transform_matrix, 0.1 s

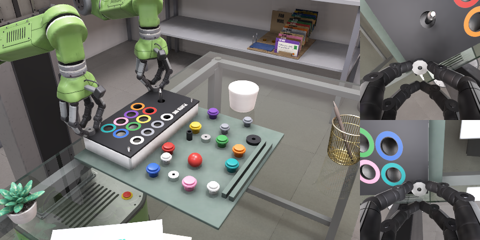R 316 -141 69, 0 0 -100, -3 -100 0, 17, tips 19 -17 146, 18 16 147, -18 4 146, -18 -7 146. L 320 136 67, 0 0 -100, -54 -84 0, 18, tips 19 16 146, 18 -18 146, -18 -5 146, -18 6 146. Base. Camera 912 -600 551, -47 69 -55, 84 55 -2
right matrix: 1.000 -0.025 -0.002 0.316 -0.025 -1.000 0.001 -0.141 -0.002 -0.001 -1.000 0.069; gripper: 0.017; thumb: 0.019 -0.017 0.146; index: 0.018 0.016 0.147; middle: -0.018 0.004 0.146; ring: -0.018 -0.007 0.146
left matrix: 0.842 -0.540 -0.001 0.320 -0.540 -0.842 -0.004 0.136 0.001 0.004 -1.000 0.067; gripper: 0.018; thumb: 0.019 0.016 0.146; index: 0.018 -0.018 0.146; middle: -0.018 -0.005 0.146; ring: -0.018 0.006 0.146
base: 0.000 0.000 0.000

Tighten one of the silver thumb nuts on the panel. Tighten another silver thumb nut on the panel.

right matrix: 1.000 -0.027 -0.002 0.314 -0.027 -1.000 0.001 -0.141 -0.002 -0.001 -1.000 0.070; gripper: 0.019; thumb: 0.019 -0.019 0.145; index: 0.018 0.017 0.146; middle: -0.018 0.006 0.146; ring: -0.018 -0.008 0.146
left matrix: 0.841 -0.541 -0.004 0.320 -0.541 -0.841 -0.001 0.137 -0.002 0.003 -1.000 0.067; gripper: 0.021; thumb: 0.019 0.018 0.146; index: 0.018 -0.019 0.146; middle: -0.018 -0.006 0.146; ring: -0.018 0.008 0.146
